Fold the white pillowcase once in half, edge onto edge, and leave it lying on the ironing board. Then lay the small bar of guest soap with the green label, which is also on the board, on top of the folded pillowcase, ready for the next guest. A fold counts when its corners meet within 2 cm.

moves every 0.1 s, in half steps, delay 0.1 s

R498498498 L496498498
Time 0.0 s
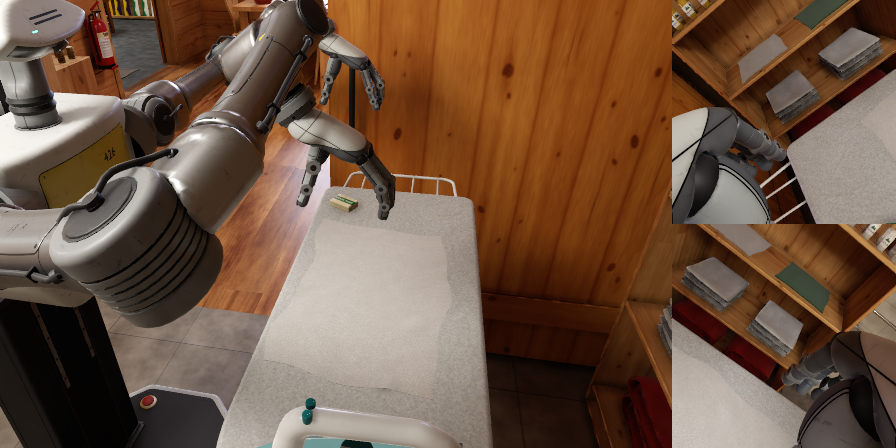C533 R499592413500600500598500481104t509490633i525612635m507613635r489613631e456557334 L504592525500600500402500519104t509510633i525388635m507387635r489387631e426584587

R496510494t501503501i500497501m500496500r500496500e498500496 L500508486t501496501i500504501m500504500r500504500
R496528488t501507501i500493501m500493500r500493500e490494486 L503526468t501493501i500507501m500507500r500507500
R495544482t502510500i500490500m500490500r500490500e489504480 L506540450t501491500i500509500m500510500r500510500
R493554478t502510500i500490499m500490500r500490500 L508550438500500498500t502490500i500510500m500510500r500510500
R493562476500502498500t501509500i500491499m500489500r500490500 L510558430t502490500i500510500m500511500r500510500e538504489
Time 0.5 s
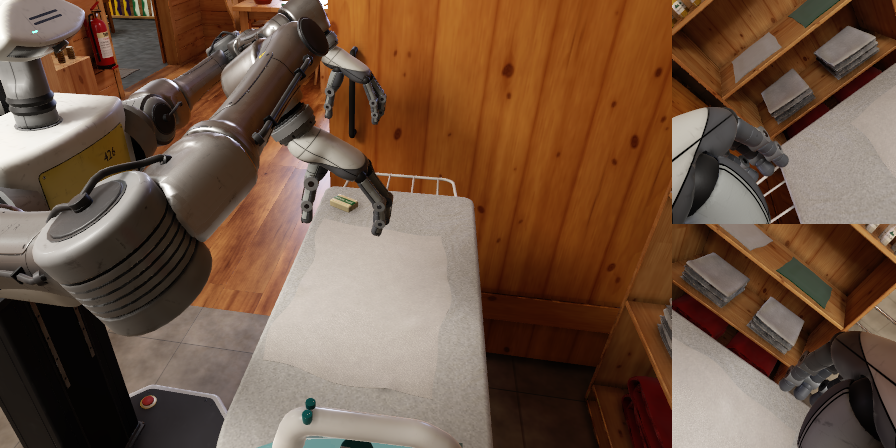C533 R499601410500600500598500481084t510501634i525601635m506602635r489602631e454559330 L506600515500600500402500519085t510499634i525399636m506398635r489398631e428579586

R493570474t501509500i500491500m500489500r500490500 L512564428t502490500i500510500m500511500r500510500e565544480
R495574474t502510500m500494500r500495500 L513566425498502498500t500498500i500498500m500501500r500505500
R495574474t501503500i500494500m500495500r500495500 L511564424t500488500i500505500m500503500r500505500
R491572474502500498500t501503500m500496500r500496500 L509562422t500499500i500501500r500501500
R491570472t500505500i500497500m500498500 L509564422t500498500m500505500r500504500
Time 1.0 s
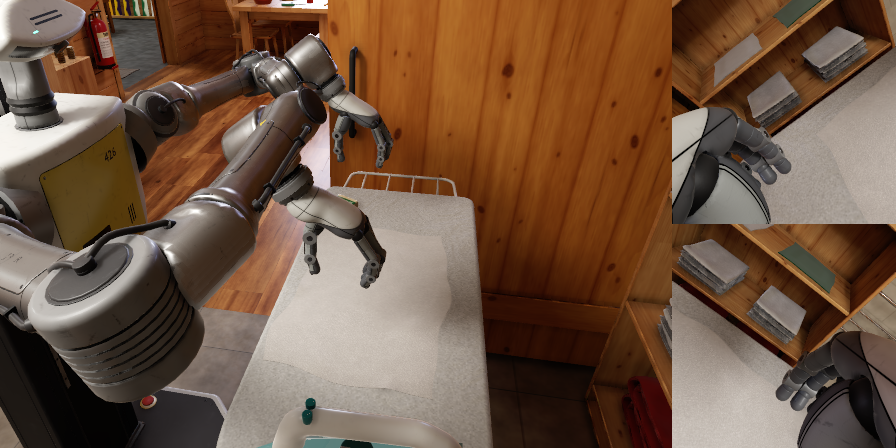C533 R498621403501600500598499480063t512511634i525590635m506590635r489591631e453570323 L510618495500600500402500520063t512487634i525408636m506407635r489408631e447595577

R493568474t501519498i499490499m500495499 L509564426500502498500t500501500i500503500m500504500
R493568480t500501500i500499500m500499500 L510566428t500499500i500503500
R494564486500502498500t499495500i500502500 L508566440i500503500
R496556490 L505566458500500498500t501488499i500505500m500504500
R496542496500500500500m500501500 L501558476t502474496i499513499m500508499
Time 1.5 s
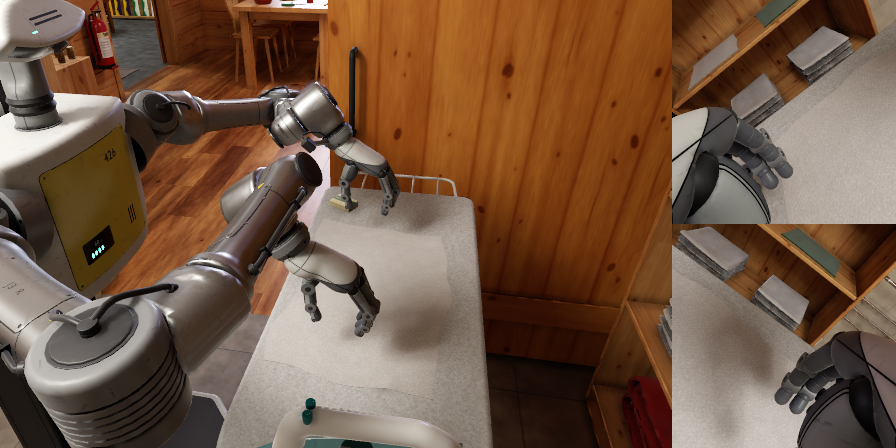C533 R497639398502600500598498479058t513514634i524588635m506588635r489590631e451580319 L513637478501600500402501520057t513485634i525412636m506412635r489411631e460613565

R496534500 L498546492t500499500i500501500m500500499
R498520500 L498528498t498511501i500495500m500496500
L498512500
Lt499507500
hold
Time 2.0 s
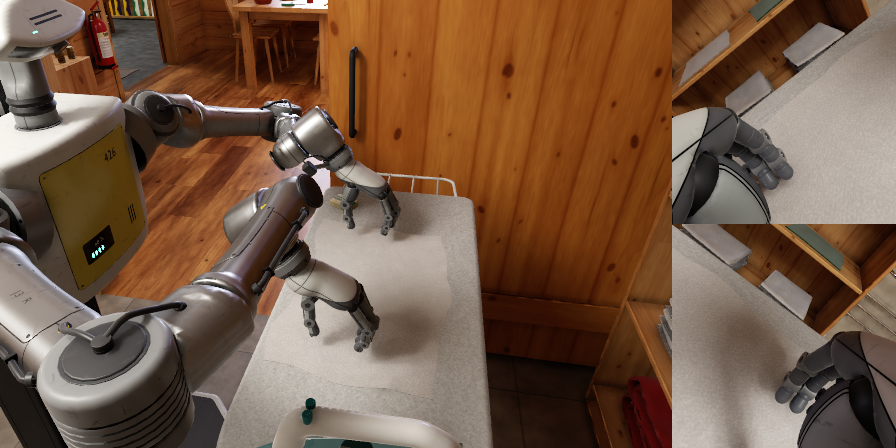C533 R497644398502600500598498480059t512513634i524588635m506589635r489590631e451583319 L513644477501600500402501520058t513486634i524411636m506411635r489411631e459618564

hold
hold
hold
R496498498 L496496498
L496494498
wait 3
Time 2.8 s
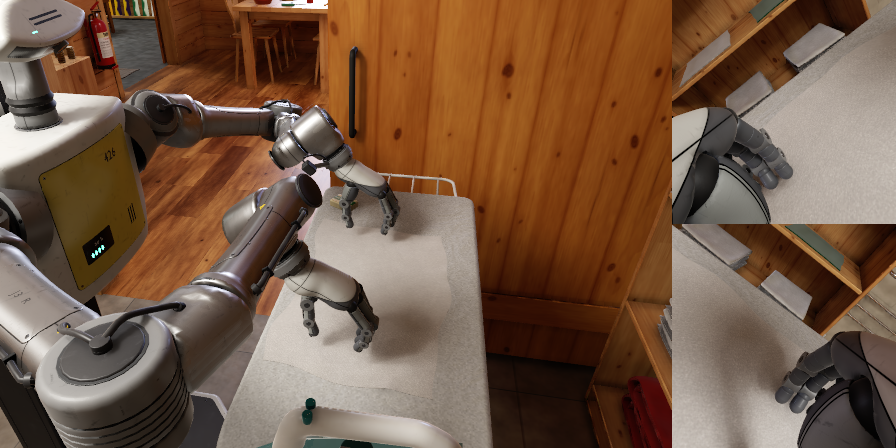C533 R497644398502600500598498480059t512513634i524588635m506589635r489590631e451583319 L513644477502600500402502520059t512487634i524411636m506411635r489411631e459618564

L498500500
R498502498 L498502500
R498506498 L498504498
R498508500 L498502498
R498506500 L498502498
R498504500
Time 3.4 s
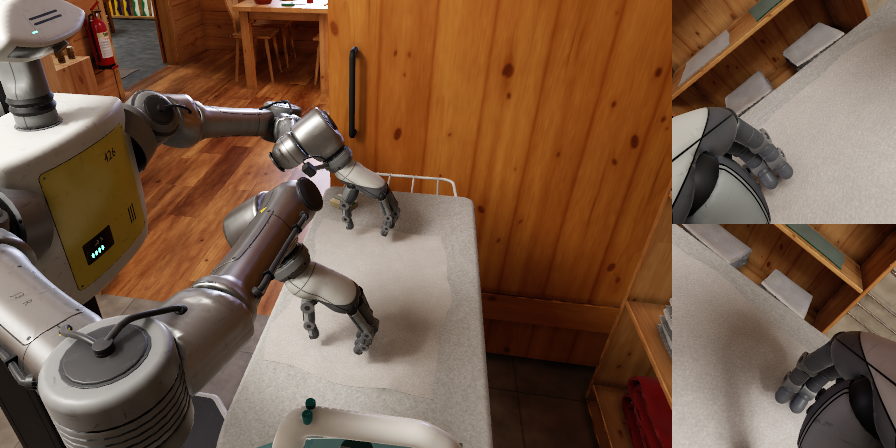C533 R497646398502600500598498479059t512513634i524588635m506589635r489590631e451584319 L513645477502600500402502520059t512487634i524411636m506411635r489411631e459619564

R496504498 L498502500
R496504498
hold
R498500500 L498502498
R498502500
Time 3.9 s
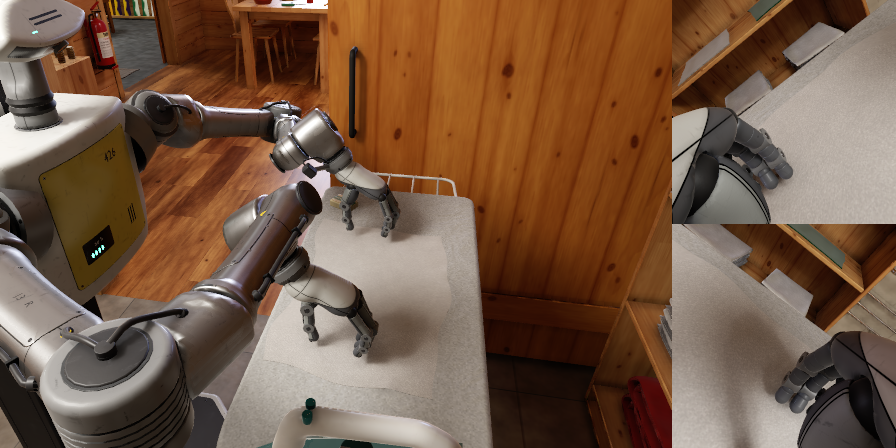C533 R496647398502600500598498480059t512513634i524588635m506589635r489590631e452584319 L513646477502600500402502520059t512487634i524411636m506411635r489411631e459619564

R498504500 L498502498
L496502500
R498500498 L496502500
R498502498 L498502500
hold
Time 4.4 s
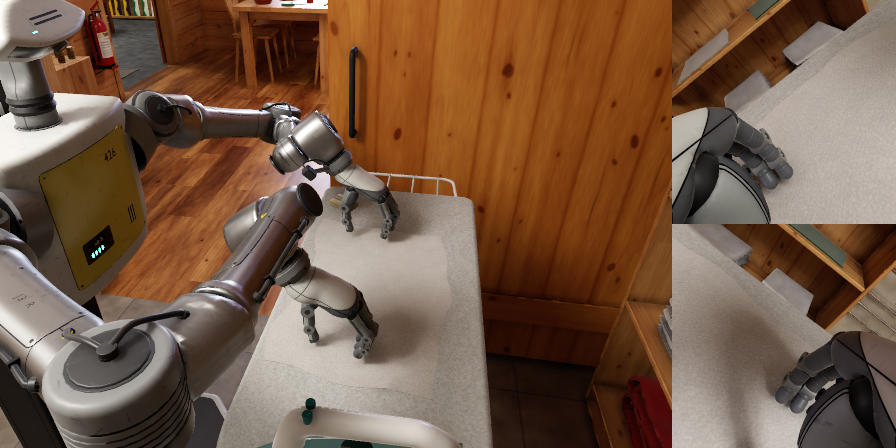C533 R496648398502600500598498479059t512513634i524588635m506589635r489590631e452585319 L513647477502600500402502520059t512487634i524411636m506411635r489411631e458620564

R498502500 L498500498
R498502500 L498502498
R498502500
hold
hold
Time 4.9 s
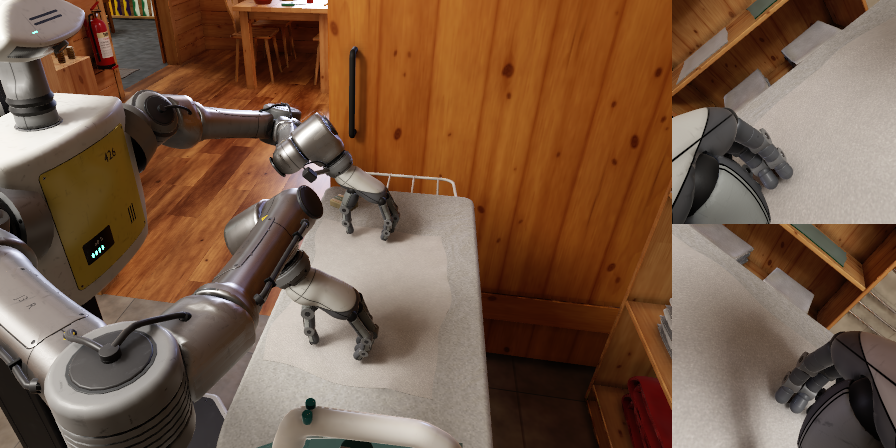C533 R497649398502600500598498479059t512513634i524588635m506589635r489590631e452586319 L513647477501600500402501520059t512487634i524411636m506411635r489411631e458620564

R498498498
R498500498 L498500500
R498502498 L498502500
R498504500 L498502498
L498502498
R498502498 L498502498
R498504498
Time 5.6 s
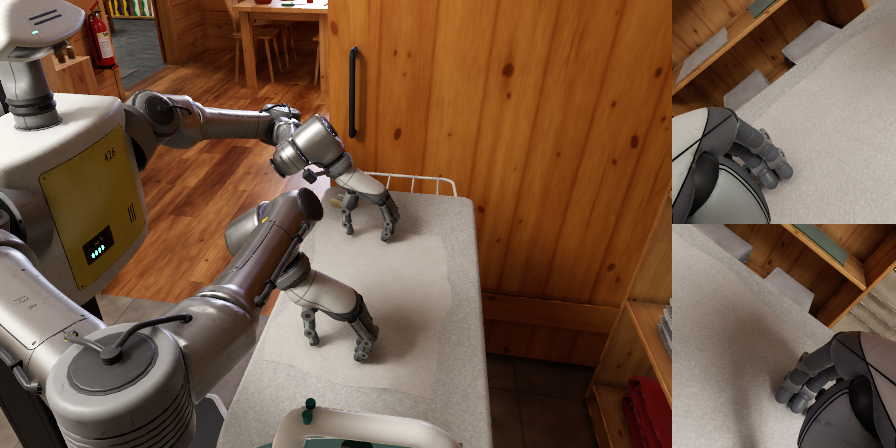C533 R497649398502600500598498480059t512513634i524588635m506589635r489590631e452586319 L513648477502600500402502520059t512487634i524411636m506411635r489411631e458621564

L498500500
hold
hold
L498498498
hold
R496506498 L498502498
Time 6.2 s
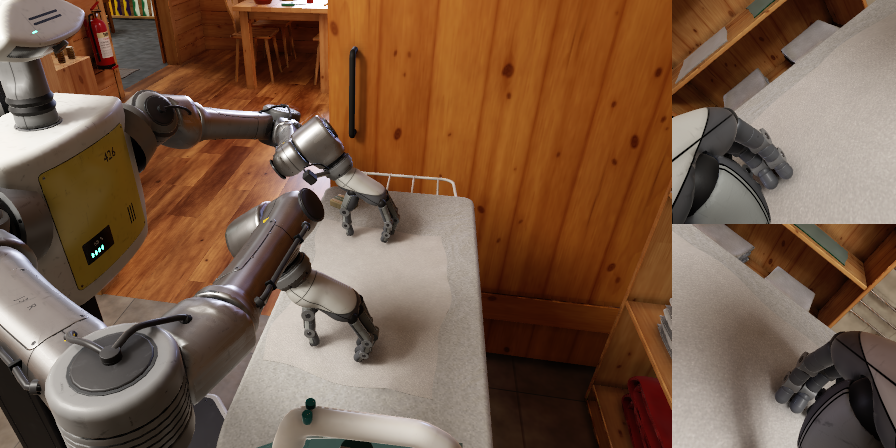C533 R497650398501600500598499479059t512513634i524588635m506589635r489590631e452586319 L513649477502600500402502520059t512487634i524411636m506411635r489411631e458621564

hold
L498502498
hold
R498506498 L498502500
hold
hold
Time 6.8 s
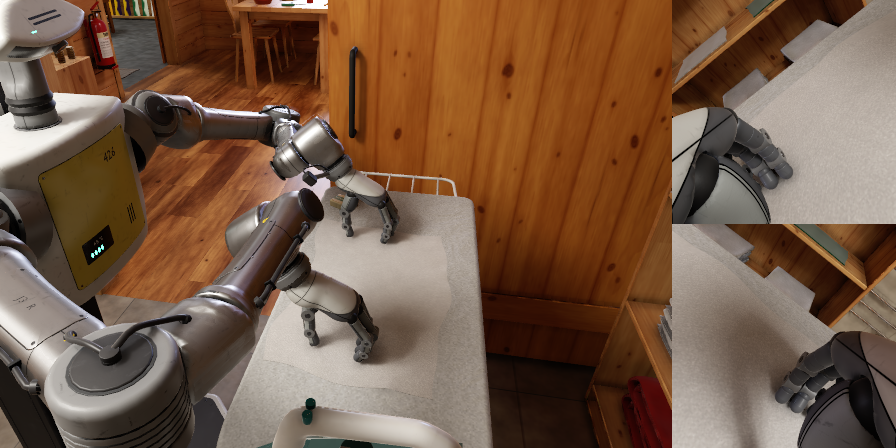C533 R497650398501600500598499479059t513513634i524588635m506589635r489590631e452586319 L513650477501600500402501520059t512487634i524411636m506411635r489411631e458622564

Rt500500501 Lt500499500
Rt501504500i500496500m500496500r500496500 Lt501496500i500503499m500504500r500504500
Rt501505500i500495500m500495500r500495500 L498504498t501495500i500504499m500505500r500505500
Ri500495500m500495500r500495500 Li500505500r500505500
Ri500495500m500495500r500495500 Li500505500m500505500r500505500
Rt501505500i500496500m500495500r500495500 Lt501495500i500504500m500505500r500505500
Ri500496500m500495500r500495500 Li500504500m500505500r500505500
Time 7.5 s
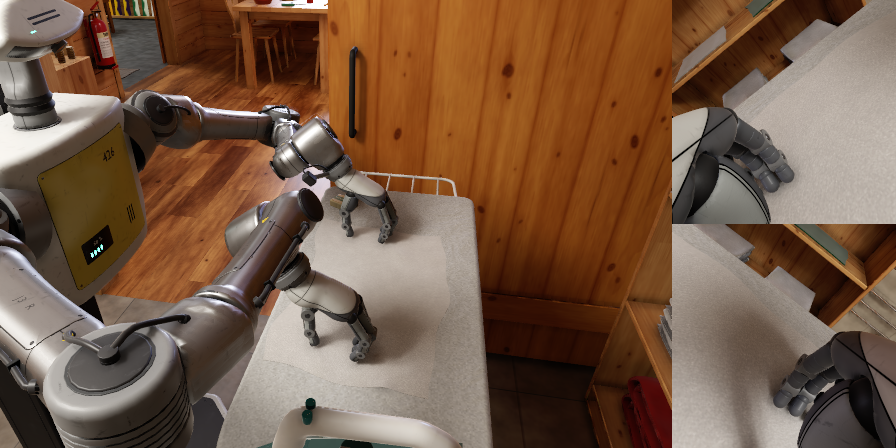C533 R496650398501600500598499480052t513514634i524581635m506584635r489583631e452586319 L513650477501600500402501521053t513486634i524418635m506416635r489418631e458622564

Ri500496500m500495500r500495500 Lt500499500i500504500m500505500r500505500
Ri500496500m500495500r500495500 Li500504500m500505500r500505500
Rt501506500i500496500m500495500r500495500 Li500504500m500505500r500505500
Rt500501500i500496500m500495500r500495500 Lt500499500i500504500m500505500r500505500
Ri500496500m500495500r500495500 L498506500i500504500m500505500r500505500
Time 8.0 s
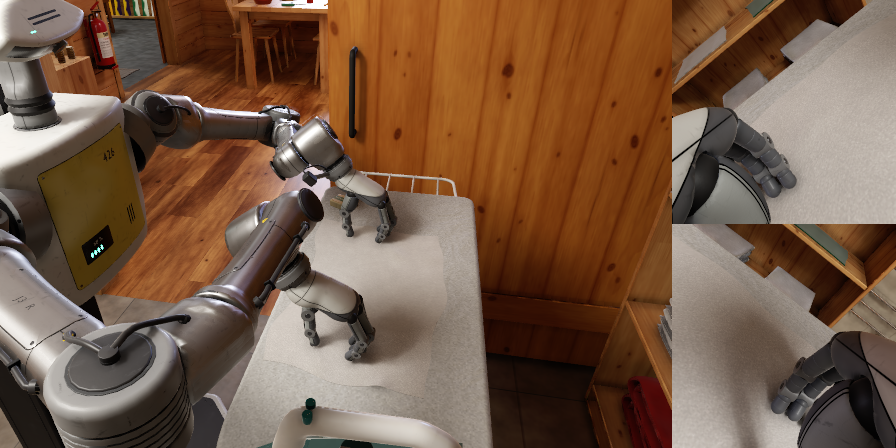C533 R496650398501600500598499480047t513514634i524575635m506579635r489575631e452586319 L513649477502600500402501521048t513486634i524423635m506421635r489425631e458622564

Ri500496500m500495500r500495500 Li500504500m500505500r500505500
Ri500496500m500495500r500495500 Li500504500m500505500r500505500
Ri500496500m500495500r500495500 L498504500i500504500m500505500r500505500
Ri500496500m500494500r500495500 Li500504500m500501500r500505500
R496508498i500496500m500494500r500494500 Li500504500r500505500
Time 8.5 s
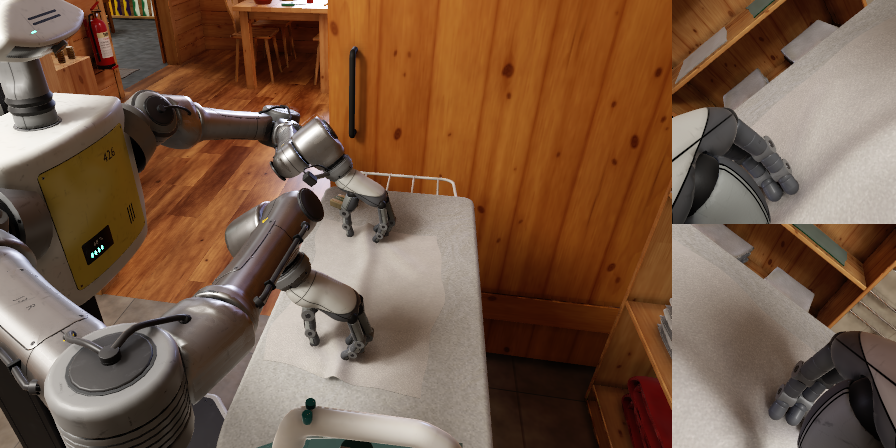C533 R497650398502600500598498479042t512513634i524568635m507574636r489567632e452586319 L513649477502600500402502520043t512487634i524430635m507425636r489434631e458622564

Ri500496500m500499500r500494500 L496506500i500504500m500499500r500505500
Ri500496500r500494500 Li500504500r500505500
Ri500496500r500494500 Li500505500r500505500
Ri500495500r500493499 L498504498t501486499i500506498m500503499r500495500
R498506498i500495500r500493499 Lt503469494i498515494m500509497
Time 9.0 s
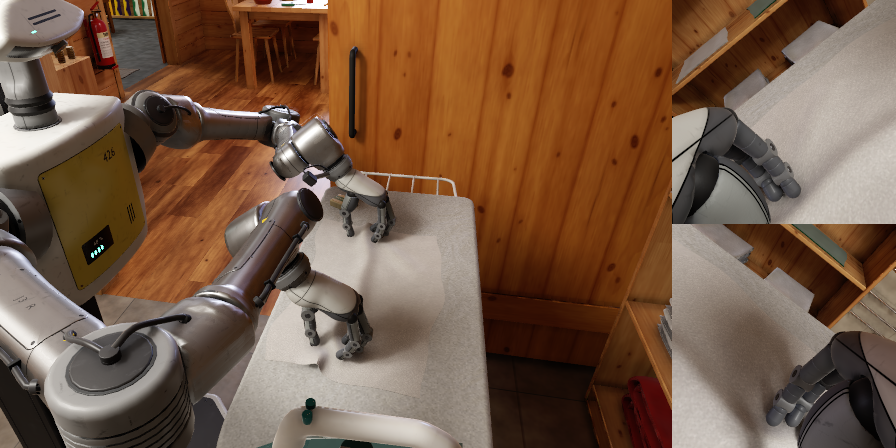C533 R497650398502600500598498480038t513514634i524563635m507574636r489560632e452586319 L513649477502600500402502520041t513486634i525433636m507425635r489441632e457622564

Ri500496500r500493499 Lt505456486i497522490m500514495r500496500
R496508500t502523497i499491496m500494498r500505500 L498504500t504461485i497519492m499513496r500501500
Rt504539491i497483492m500489496 L498502500t502475489i498515494m499510498r500505500
Rt506549484i496478489m499486495r500506500 L498502500t502476489i499517494m500506500r500505500
Rt503534486i497483492m499488496r500499500 L498504500t502474488i500520492m500506499r500505500
